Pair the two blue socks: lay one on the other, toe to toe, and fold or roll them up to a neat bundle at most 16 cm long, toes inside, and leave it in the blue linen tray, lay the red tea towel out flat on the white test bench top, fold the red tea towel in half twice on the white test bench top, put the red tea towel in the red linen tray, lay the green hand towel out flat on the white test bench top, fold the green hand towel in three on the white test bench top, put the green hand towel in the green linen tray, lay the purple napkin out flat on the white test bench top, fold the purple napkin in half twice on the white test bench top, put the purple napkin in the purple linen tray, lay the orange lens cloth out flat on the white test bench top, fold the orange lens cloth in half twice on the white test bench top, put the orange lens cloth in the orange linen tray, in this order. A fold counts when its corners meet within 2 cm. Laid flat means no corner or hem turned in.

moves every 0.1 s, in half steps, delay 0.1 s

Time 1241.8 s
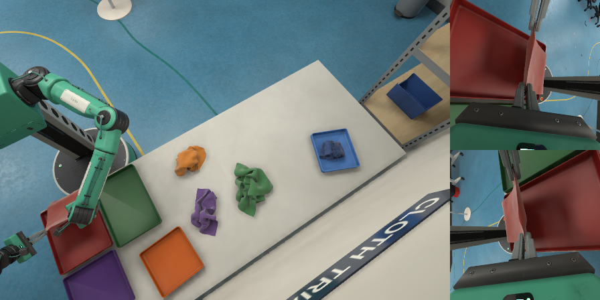C569 R298772259519579558548544424004e199704246 L328772278440579507452457576005e384704361

R520528470502500502500 L520528470502500502500
R518528470 L520528470502500500500
R520526470 L520528468
R520526468 L518528470
R520528468 L520526470
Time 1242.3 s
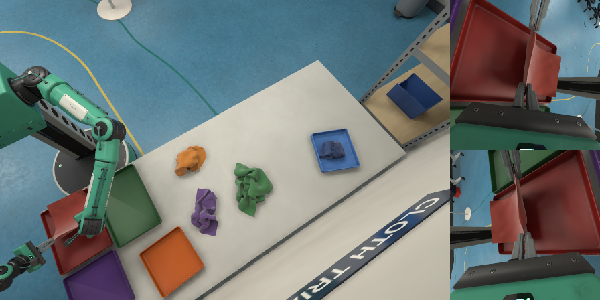C569 R304780251518579559548545425004e208710246 L333780269439579509453455576005e379711353

R518528468 L520528468e470524464
R518528470e548526512 L520528468e466524462
R518528470e552524516 L520528470e464530462
R518526468e554526518 L520526470e460530460
R518530470e556536522 L518530470
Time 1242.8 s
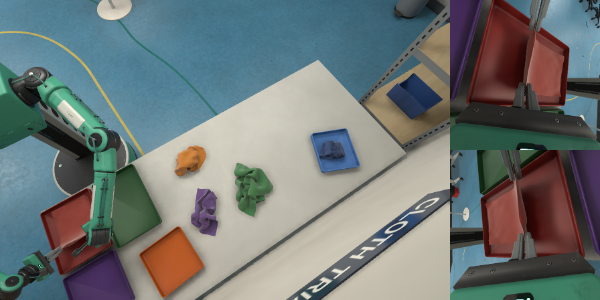C569 R310788241518579559548545425004e219717249 L339788260439579509453455576005e372717345

R518528468e558536526 L520528470
R520524470498500498500e562534530 L520524470498500498500
R516520478 L514522478
R508512484 L510512484498500498500
R502506494498502500500 L504508494
